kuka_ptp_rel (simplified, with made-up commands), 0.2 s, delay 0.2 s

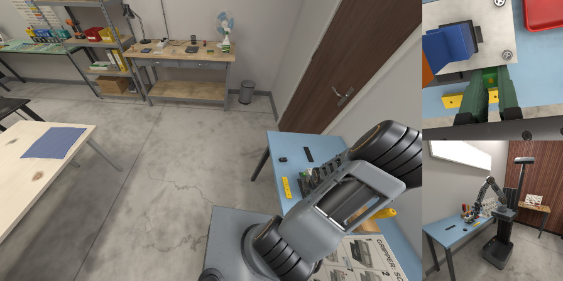R joints 41 33 127 -42 14 87, 329 -270 913, 1 -23 -97, -100 -5 0, 15. Torso joints 594. Base. Camera 15 179 1617, 63 10 -77, 16 -99 0

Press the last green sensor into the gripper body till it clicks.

PTP_REL {A1 -0.04, A2 1.29, A3 -0.03, A4 -5.99, A5 -1.08, A6 5.63}
GRIP(0.0)
